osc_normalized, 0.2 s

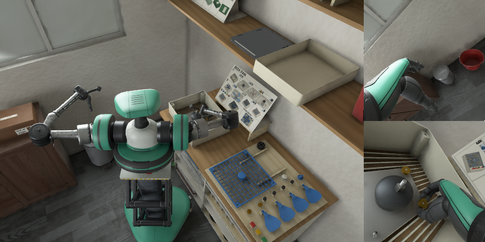R 500 -387 809, 0 0 -100, 89 -46 0, 26, tips 15 27 124, 24 69 125, 6 67 125, -10 40 64, -21 39 59. L 365 405 1096, 0 0 -100, -91 -42 0, 96, tips 15 12 123, 21 -106 124, 4 -106 125, -13 -107 122, -28 -104 102. Base. Camera -839 -221 2271, 67 1 -74, 1 -100 -1

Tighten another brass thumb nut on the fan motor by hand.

[0.002, 0.003, -0.001, 0.006, -0.001, 0.178, 0.59, -0.002, -0.027, 0.016, 0.005, -0.032, 0.011, 0.000, -0.001, 0.012, 0.005, -0.001, 0.011, 0.000, 0.000, 0.000, 0.000, 0.000, 0.000, 0.000, 0.000, 0.000, -1.00, 0.000, 0.000, 0.000, 0.000, 0.000, 0.000, 0.000, 0.000, 0.000, 0.000, 0.000, 0.000, 0.000, 0.000, 0.000, 0.000, 0.000, 0.000]
